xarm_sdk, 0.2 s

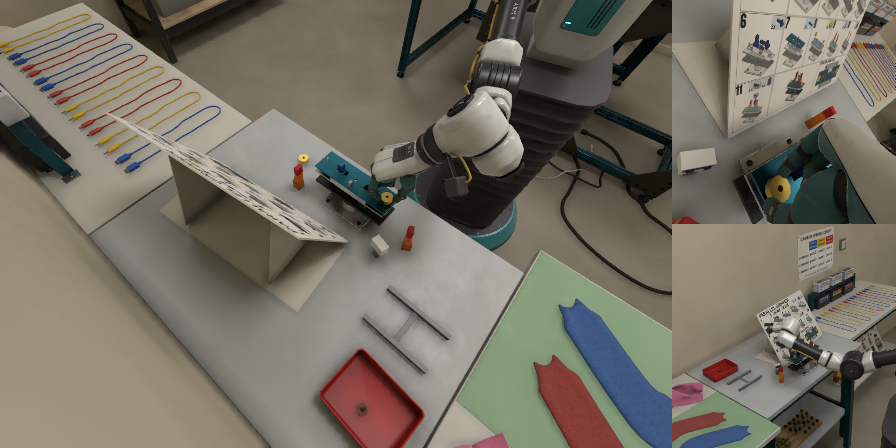R 665 -257 113, -4 4 -100, 28 -96 -5, 10, tips 16 29 124, 16 65 126, 6 43 65, -10 40 58, -21 40 52. Base. Camera 1043 -207 630, -46 -20 -87, -43 90 2
arm.set_servo_cartesian([664.9, -257.1, 112.6, -177.2, 1.5, 16.1])
arm.set_gripper_position(90)
arm.move_thumb(15.8, 28.8, 124.1)
arm.move_index(15.8, 64.5, 125.5)
arm.move_middle(6.3, 43.5, 64.8)
arm.move_ring(-9.8, 40.2, 57.7)
arm.move_little(-21.2, 39.8, 52.5)
base.move(0.0, 0.0, 0.0)

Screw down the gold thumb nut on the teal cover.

arm.set_servo_cartesian([663.8, -256.6, 112.6, -176.5, 1.2, 28.0])
arm.set_gripper_position(125)
arm.move_thumb(15.8, 25.4, 124.1)
arm.move_index(16.9, 68.1, 125.5)
arm.move_middle(6.3, 43.5, 66.9)
arm.move_ring(-9.9, 40.0, 59.6)
arm.move_little(-21.0, 39.7, 52.7)
base.move(-0.2, 0.0, 0.0)
